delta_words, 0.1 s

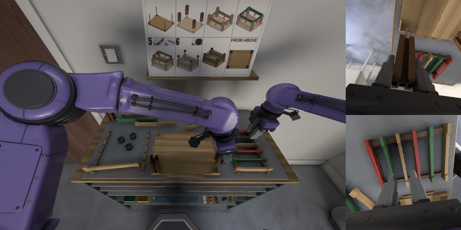R 354 460 326, 0 100 0, -1 0 -100, 26. L 187 416 210, 35 94 -1, 1 1 100, 36. Base. Camera 592, 0 72 69, 100 0 0

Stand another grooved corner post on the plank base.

R right 0 L left 2 down 31 tipaway 0 close 10
